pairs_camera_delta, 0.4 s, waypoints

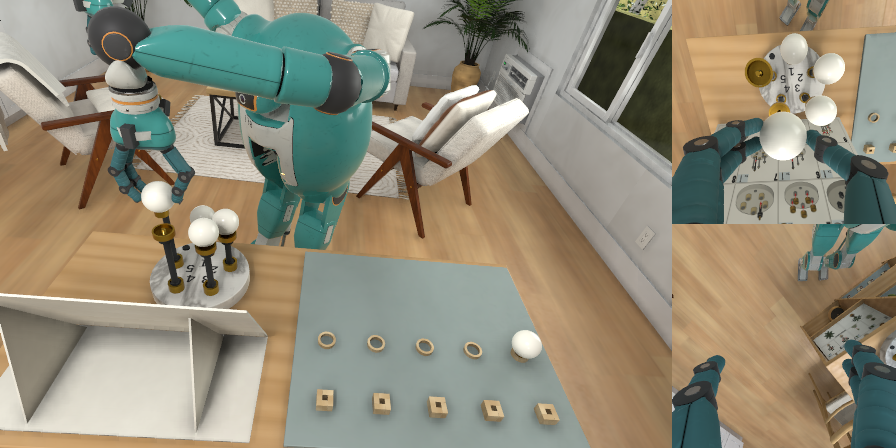R -555 -412 953, -10 78 62, 79 44 -43, 126, tips 0 -75 146, 12 74 147, -12 74 147. L -291 -52 637, -9 77 63, 99 15 -4, 44, tips 0 31 145, 12 -30 146, -12 -30 146. Base. Camera 646, 10 -78 -62

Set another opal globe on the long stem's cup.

R: position x=+1 y=+0 z=+0 rotation rx=-0.1 ry=+0.0 rz=+0.0 middle middle_x=+0 middle_y=+0 middle_z=+0 | L: position x=-6 y=+2 z=+3 rotation rx=-0.2 ry=-1.2 rz=-0.6 grip=-14 thumb thumb_x=+0 thumb_y=-12 thumb_z=-3 index index_x=+0 index_y=+9 index_z=-2 middle middle_x=+0 middle_y=+9 middle_z=-2
